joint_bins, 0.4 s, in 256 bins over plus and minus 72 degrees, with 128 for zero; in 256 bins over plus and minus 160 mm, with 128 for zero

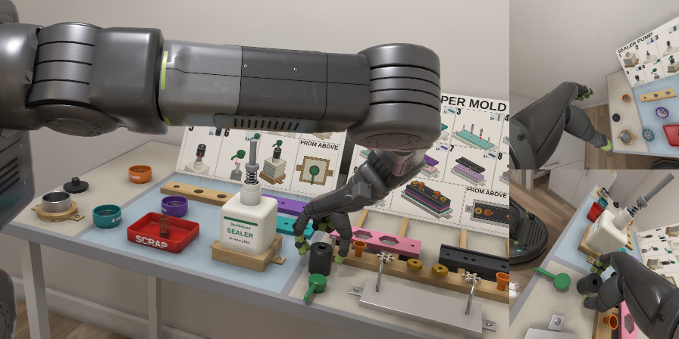R joints 57 93 -88 81 141 -56 -99, 305 -542 42, 0 -1 -100, 49 87 -1, 52, tips 15 13 124, 24 80 125, 6 80 125, -10 40 66, -21 39 60. L joints 103 -8 -50 68 46 -115 56, 497 -81 471, 0 0 -100, -100 0 0, 96, tips 15 12 123, 21 -106 124, 4 -106 125, -13 -107 122, -28 -104 102. Torso joints 316. Camera -523 -413 516, 93 0 -36, 2 -100 5

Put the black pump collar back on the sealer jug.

128 128 128 128 128 128 128 115 128 132 128 128 124 128 128 125 128 128 128 128 128 128 128 128 128 128 128 128 128 128 255 128 128 128 128 128 128 128 128 128 128 128 128 128 128 128 128
